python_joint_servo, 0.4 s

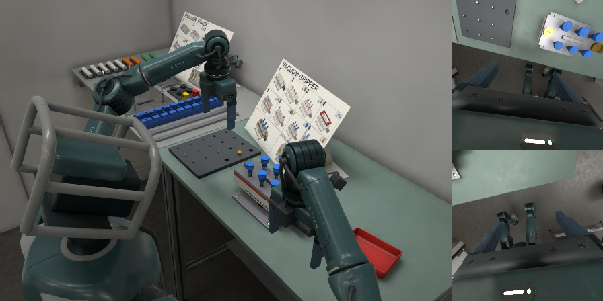R joints 114 43 -74 105 -63 115 -110, 375 -182 199, 0 0 -100, 0 -100 0, 110. L joints 132 33 -106 63 -62 112 -150, 500 261 260, 0 0 -100, 0 -100 0, 110. Torso joints 255. Base. Camera -93 -598 821, 49 68 -54, 81 -59 -1
right.servo_j([1.988, 0.756, -1.295, 1.826, -1.095, 2.010, -1.920])
right.gripper.move(0.110)
left.servo_j([2.301, 0.585, -1.853, 1.103, -1.087, 1.961, -2.613])
left.gripper.move(0.110)
torso.move(0.255)
base.move(0.000, 0.000, 0.000)

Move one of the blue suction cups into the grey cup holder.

right.servo_j([1.988, 0.756, -1.295, 1.827, -1.094, 2.010, -1.919])
left.servo_j([2.302, 0.586, -1.853, 1.105, -1.087, 1.961, -2.612])
base.move(0.060, -0.052, -0.016)
